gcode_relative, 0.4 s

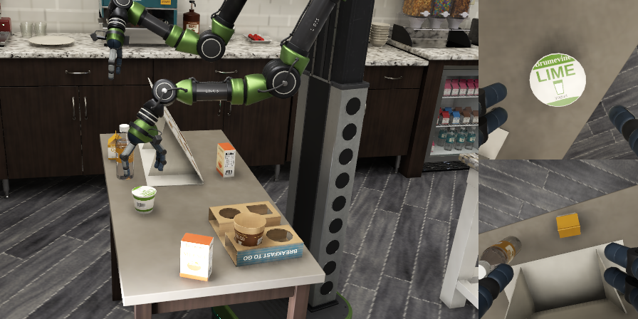R 566 -359 326, 9 0 -100, -41 -91 -4, 79, tips 0 -48 146, 12 48 147, -12 47 147. L 603 59 139, 0 0 -100, 99 15 0, 88, tips 0 53 145, 12 -52 147, -12 -52 147. Base. Camera 1110 1503 811, -46 -80 -38, -88 48 6

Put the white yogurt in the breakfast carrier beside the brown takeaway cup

T1 G91 G1 X0.0 Y0.0 Z0.0 A0.0 B0.0 C0.0 S78.8
T2 G91 G1 X0.2 Y-0.8 Z-15.8 A0.0 B0.0 C0.0 S88.1
